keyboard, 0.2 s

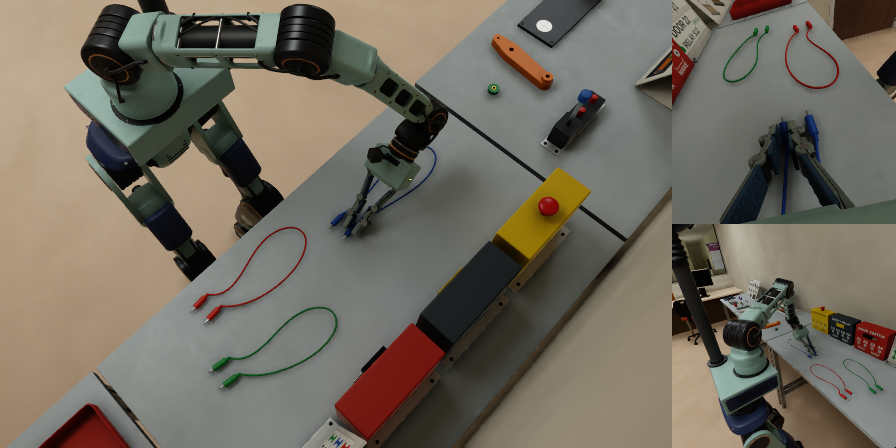R 8 1151 515, -53 61 -59, -74 0 67, 12. Base. Camera 1174, -3 91 41, 100 3 0

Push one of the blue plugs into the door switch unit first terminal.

> a1 r11 s3 q1 x12
